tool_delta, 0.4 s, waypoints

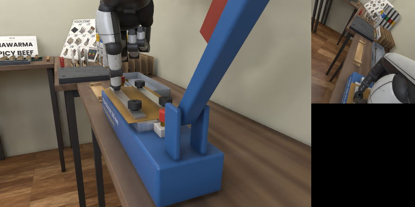R -83 101 488, -1 100 0, -17 0 99, 6, tips 23 46 176, 23 84 178, 10 64 89, -14 61 79, -32 59 72. Base. Camera 205, 0 31 95, 100 0 0

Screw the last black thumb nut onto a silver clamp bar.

R500498500500500552494t500509498i501489497m500500500r500500500l501500500 B500500500
